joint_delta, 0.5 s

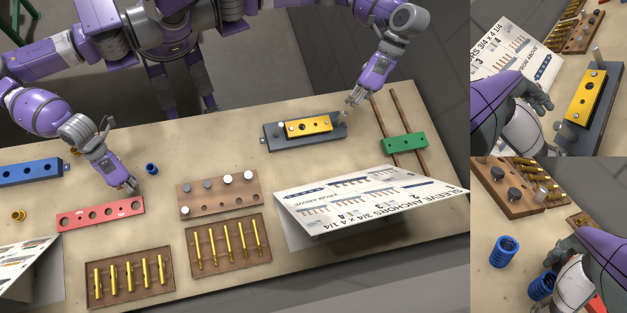R joints 124 94 -91 133 -109 58 -148, 432 -310 41, 0 0 -100, 98 21 0, 54, tips 15 12 124, 24 81 126, 6 81 125, -10 40 66. L joints 141 76 -86 77 117 -87 -44, 499 424 186, 0 0 -100, -64 77 0, 54, tips 14 -12 124, 24 -82 125, 6 -82 125, -10 -40 66. Torso joints 332. Base. Camera 748 -120 920, -27 16 -95, 41 91 4

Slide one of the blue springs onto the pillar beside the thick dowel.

R500500500500500500500490t500505500i500495500m500495500r500500499 L500501500502498500501501t500500500i500500500m500500500r500500500
